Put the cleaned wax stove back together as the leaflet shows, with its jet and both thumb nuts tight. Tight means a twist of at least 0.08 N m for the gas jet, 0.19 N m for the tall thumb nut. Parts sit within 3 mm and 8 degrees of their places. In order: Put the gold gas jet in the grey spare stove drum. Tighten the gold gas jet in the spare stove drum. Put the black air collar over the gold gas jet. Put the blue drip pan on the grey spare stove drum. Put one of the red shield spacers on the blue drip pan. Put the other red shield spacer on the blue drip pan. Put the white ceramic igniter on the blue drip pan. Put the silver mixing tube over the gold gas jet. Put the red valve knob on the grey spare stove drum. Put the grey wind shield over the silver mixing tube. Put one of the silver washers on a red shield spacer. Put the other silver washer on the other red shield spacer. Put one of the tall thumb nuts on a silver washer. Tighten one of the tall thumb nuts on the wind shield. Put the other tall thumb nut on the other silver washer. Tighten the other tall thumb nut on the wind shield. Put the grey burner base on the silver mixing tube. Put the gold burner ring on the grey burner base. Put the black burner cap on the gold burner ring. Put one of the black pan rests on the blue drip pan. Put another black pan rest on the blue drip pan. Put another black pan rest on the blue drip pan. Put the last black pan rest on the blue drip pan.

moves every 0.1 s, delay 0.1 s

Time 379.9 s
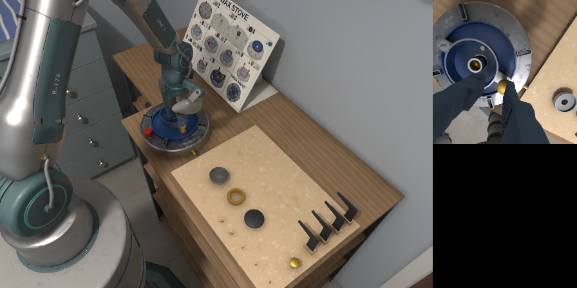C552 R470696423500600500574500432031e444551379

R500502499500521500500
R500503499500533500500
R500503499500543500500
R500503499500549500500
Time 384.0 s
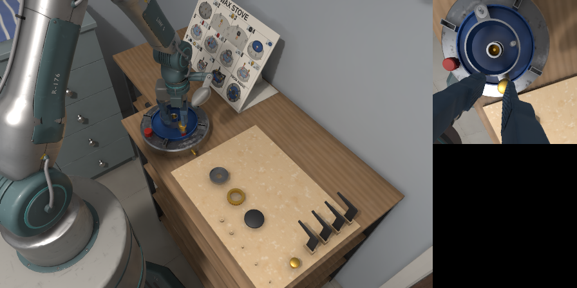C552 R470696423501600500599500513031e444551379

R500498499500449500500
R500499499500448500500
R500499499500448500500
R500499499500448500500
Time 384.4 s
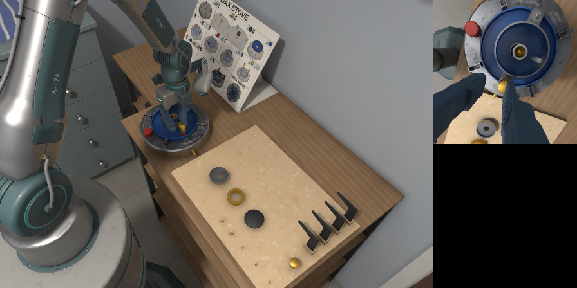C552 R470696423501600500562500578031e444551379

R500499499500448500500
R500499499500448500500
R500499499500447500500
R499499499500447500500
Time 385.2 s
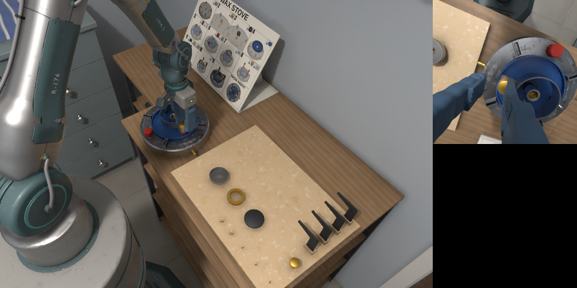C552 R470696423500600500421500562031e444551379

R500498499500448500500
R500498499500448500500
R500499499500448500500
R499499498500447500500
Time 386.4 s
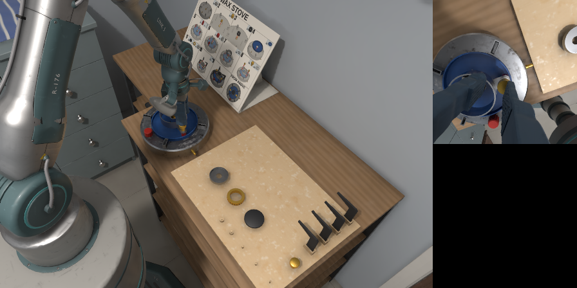C552 R470696423500600500512500401031e444551379

R499499498500453500500
R500499499499462500500
R500499499500473500500
R500499499500486500500
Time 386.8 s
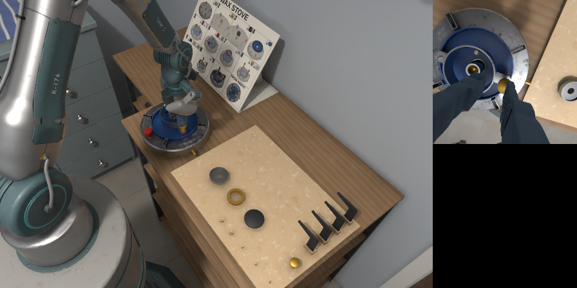C552 R470696423500600500568500427031e444551379

hold
hold
R499498499500500500500
hold
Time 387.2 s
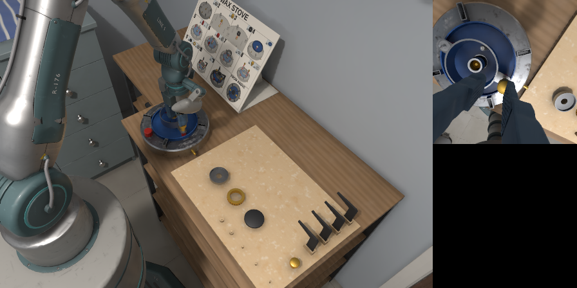C552 R470696423500600500574500433031e444551379

R500499499
R500503499
R499506499500502500500
R499504499500510500500
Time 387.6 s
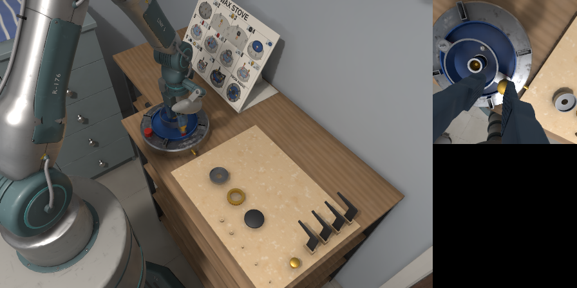C552 R470697423500600499573500432031e444551379

R499502499501520500500
R499502499501533500500
R499502499500543500500
R499502499500549500500
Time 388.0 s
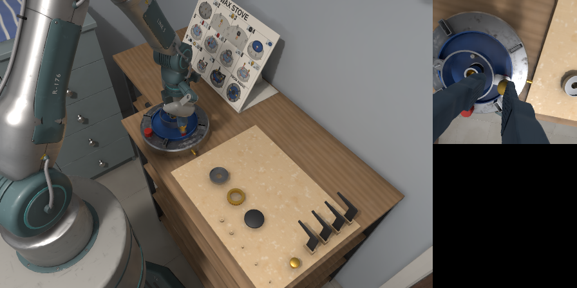C552 R470697423500600500536500407031e444551379

R499502499500552500500
R499502499501553500500
R500502499501553500500
R500502499501553500500
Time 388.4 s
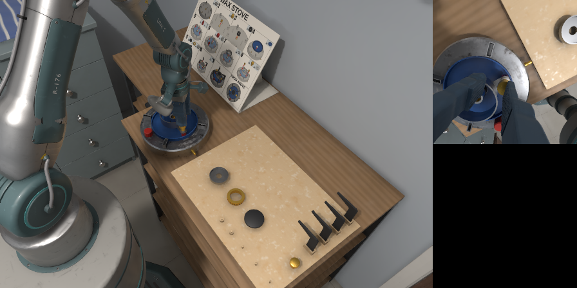C552 R470697423501600500461500408031e444551379

R500502498500553500500
R500503498500553500500
R500503499501553500500
R500503499501553500500
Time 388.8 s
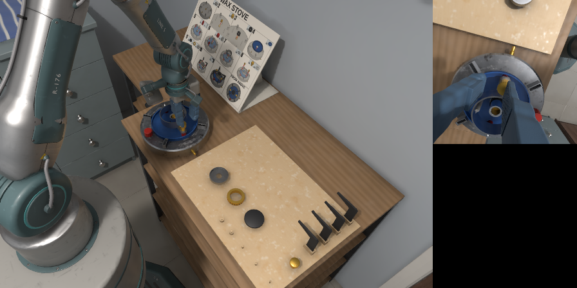C552 R470697423500600500407500463031e444552379

R500503499500553500500
R500503499500553500500
R500502499500553499500
R500502499500554499500
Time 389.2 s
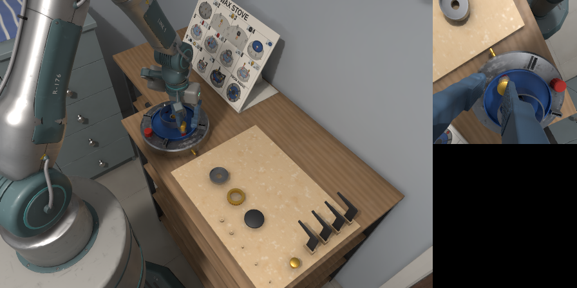C552 R470697423500600500408500539031e444552380

R500502499501553500500
R500502499501553500500
R500502498500553499500
R500502498500553499500
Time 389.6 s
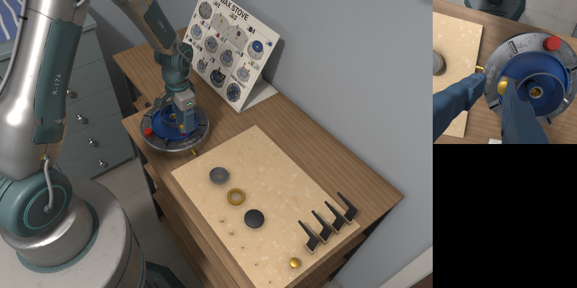C552 R470697423500600500463500593031e444552379

R500502499500553500500
R500502499500553500500
R500502499500553500500
R500502499500553500500
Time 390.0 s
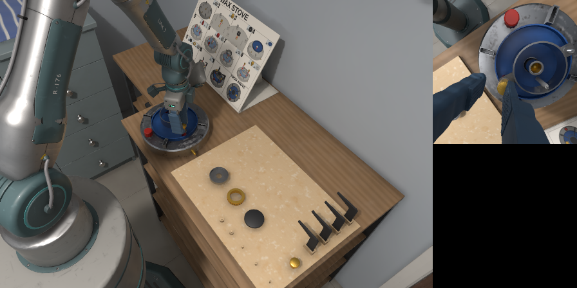C552 R470697423500600500540500592031e445552379

R500502499500553500500
R500502498500553499500
R500502498500553499500
R500502498500551500500
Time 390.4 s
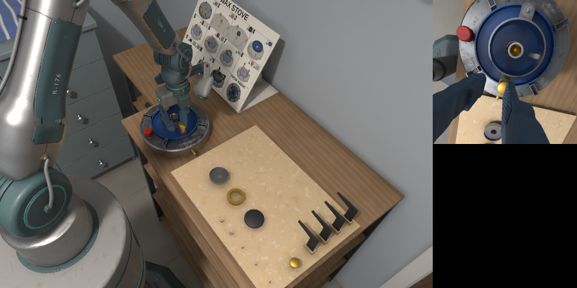C552 R470697423501600500593499536031e444552379

R500502498500548500500
R500502498500539500500
R500502499500528500500
R500502499500515500500
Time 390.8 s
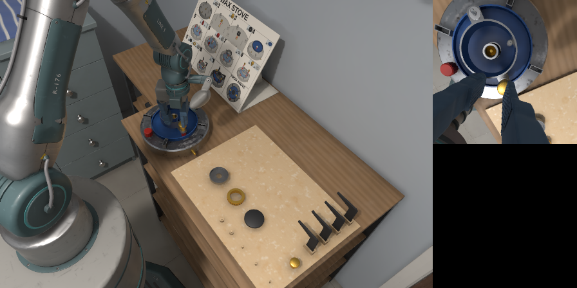C552 R470697423501600500598499480031e444552380

hold
hold
R500498498
R500495498500498500500
R500495498500490500500
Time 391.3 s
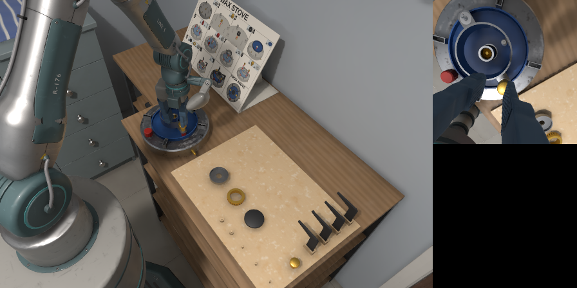C552 R470697423501600499597499476031e444551379

R499497499500480500500
R499498499500467500500
R500498500500457500500
R500499499500451501500
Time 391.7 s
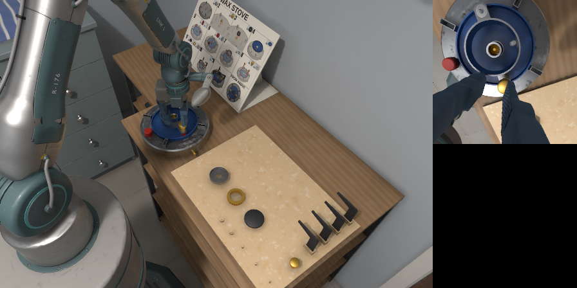C552 R470696423501600499599499513031e444551379

R500499499500449501500
R500499499500448500500
R500499499500448500500
R499499499500448500500
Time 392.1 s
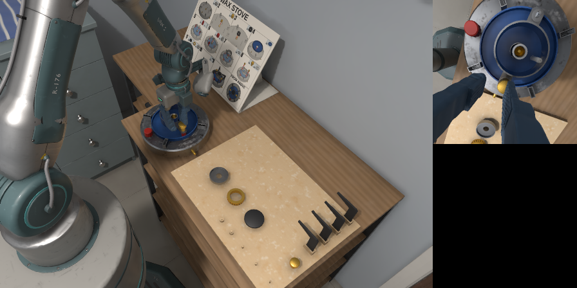C552 R470696423500600499562500578031e444551379

R500498499501448500500
R500498499501447500500
R500499499500447500500
R500499499500448500500
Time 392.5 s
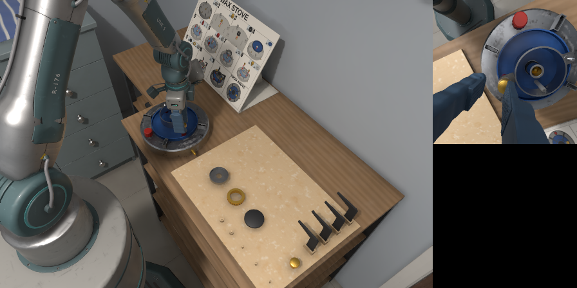C552 R470696423501600500488500599031e444551379

R500499499500448500500
R500498499500448500500
R499499499500448500500
R499499499500448500500
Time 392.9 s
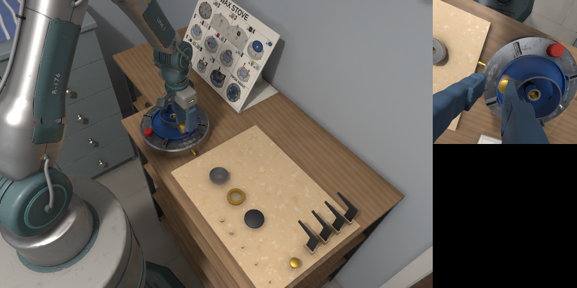C552 R470696423501600500421500562031e444551379

R499499498499448500500
R500499499499448500500
R500499499500447500500
R500499499500447501500
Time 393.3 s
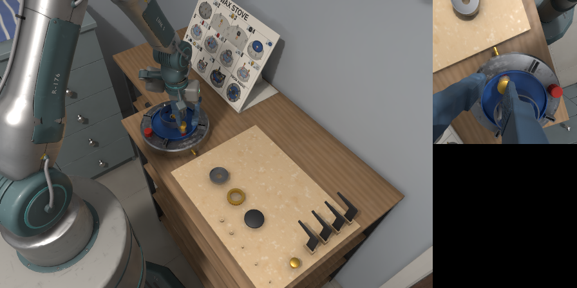C552 R470696423501600500401501488031e444551379

R500499498500448500500
R500499499500448500500
R499499499500448500500
R500499499500448500500
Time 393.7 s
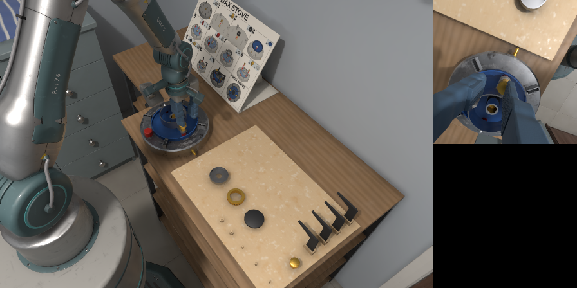C552 R470696423500600500439500421031e444551379

R500499498500448500500
R500498499500448500500
R500498499500448500500
R500499499500449500500
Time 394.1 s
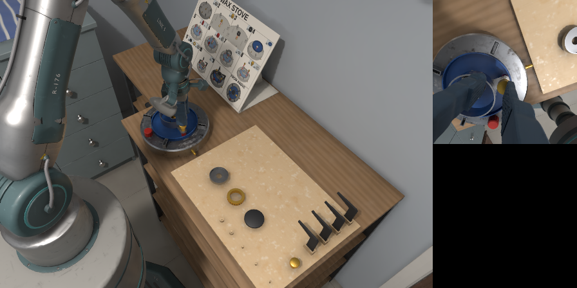C552 R470696423500600500512500401031e444551379

R500499499500453500500
R499499499500463499500
R499498499500473499500
R499498499500485500500
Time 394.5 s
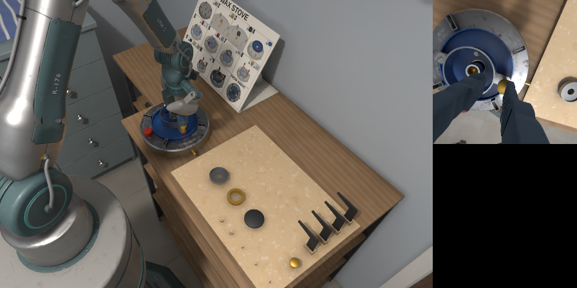C552 R470696423500600500568500427031e444551379

R500499499
hold
hold
R500502499
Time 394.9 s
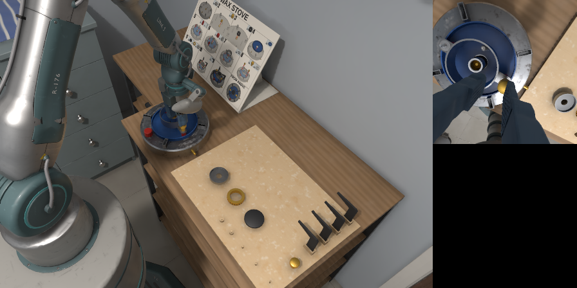C552 R470696423500600500574500433031e444551379

R500505499500502500500
R500504499500510500500
R500502499500521500500
R500502499500533500500
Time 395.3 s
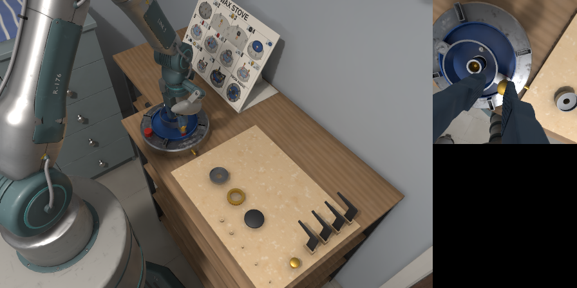C552 R470697423500600500567500426031e444552380

R500502499500543500500
R500502499500549500500
R500502499500552500500
R500502499501553500500
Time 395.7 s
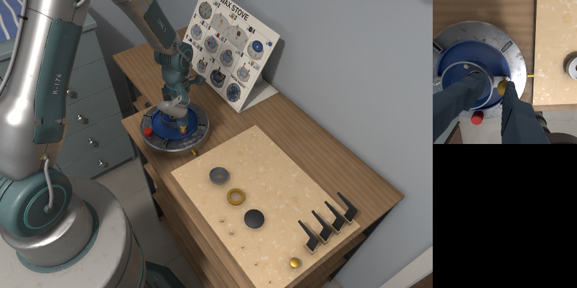C552 R470697423500600499509499400031e445552380

R500502499501553499500
R500502499500553500500
R499502499500553500500
R499502499501553500500
